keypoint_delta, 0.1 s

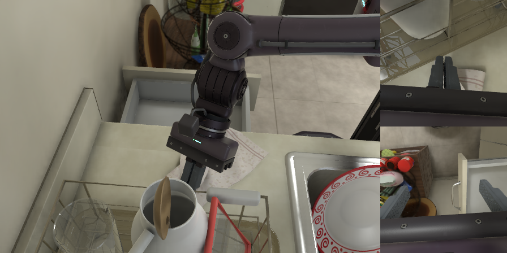R 232 376 799, 0 100 0, -9 0 -100, 110. L -3 524 290, -27 80 -53, -82 10 56, 2. Camera 1490, 0 76 65, 100 -1 0

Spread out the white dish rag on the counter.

R500500500500500500500500500 L503512496504498494497498499
